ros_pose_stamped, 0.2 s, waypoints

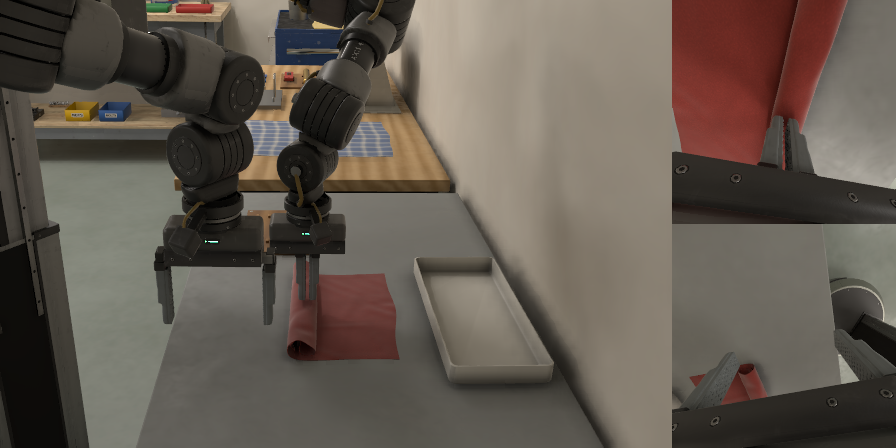R 459 -42 120, 0 0 -100, -82 -58 0, 110. L 425 191 38, 0 0 -100, -82 -57 0, 5. Base. Camera 998 -600 569, -51 77 -39, 83 56 2
right_pose: {position: {x: 0.4590, y: -0.0417, z: 0.1204}, orientation: {x: 0.888, y: -0.461, z: 0.001, w: 0.001}}
right_gripper: {position: 0.1100}
left_pose: {position: {x: 0.4248, y: 0.1910, z: 0.0375}, orientation: {x: 0.887, y: -0.461, z: 0.002, w: 0.000}}
left_gripper: {position: 0.0050}
base: {forward: 0.0000, left: 0.0000, turn_left: 0.000}

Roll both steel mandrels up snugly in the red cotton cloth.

right_pose: {position: {x: 0.4583, y: -0.0424, z: 0.1206}, orientation: {x: 0.888, y: -0.461, z: 0.001, w: 0.000}}
left_pose: {position: {x: 0.4095, y: 0.1800, z: 0.0330}, orientation: {x: 0.887, y: -0.461, z: 0.002, w: 0.000}}
left_gripper: {position: 0.0075}
